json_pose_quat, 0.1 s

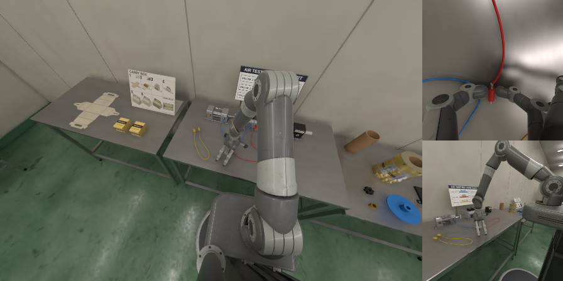R 537 129 4, 0 0 -100, -90 45 0, 12, tips 0 -21 158, 30 125 156, 0 15 160, -30 125 157. Base. Camera 10 170 889, 55 11 -83, 19 -98 0
{"arm": {"position": [0.537, 0.129, 0.004], "rotation": [0.001, -0.527, 0.850, 0.000], "gripper": 0.012, "thumb": [0.000, -0.021, 0.158], "index": [0.030, 0.125, 0.156], "middle": [0.000, 0.015, 0.160], "ring": [-0.030, 0.125, 0.157]}, "base": [0.000, 0.000, 0.000]}

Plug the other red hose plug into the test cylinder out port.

{"arm": {"position": [0.536, 0.129, 0.003], "rotation": [-0.001, -0.526, 0.850, 0.002], "gripper": 0.000, "thumb": [0.000, -0.015, 0.156], "index": [0.030, 0.123, 0.158], "middle": [0.000, 0.009, 0.157], "ring": [-0.030, 0.124, 0.158]}}
